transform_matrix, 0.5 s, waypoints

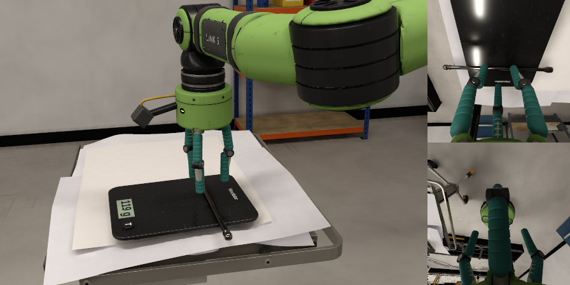R 516 -329 995, 0 0 -100, 0 -100 0, 102. L 469 343 854, 3 -4 -100, 98 -18 4, 46. Camera 61 883 1150, 55 -76 -33, -81 -58 -2
right matrix: 1.000 -0.001 -0.001 0.516 -0.001 -1.000 0.001 -0.329 -0.001 -0.001 -1.000 0.995; gripper: 0.102
left matrix: 0.186 0.982 0.032 0.469 0.982 -0.185 -0.036 0.343 -0.030 0.038 -0.999 0.854; gripper: 0.046

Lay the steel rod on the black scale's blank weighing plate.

left matrix: 0.194 0.981 0.012 0.472 0.981 -0.194 -0.010 0.341 -0.007 0.014 -1.000 0.834; gripper: 0.021
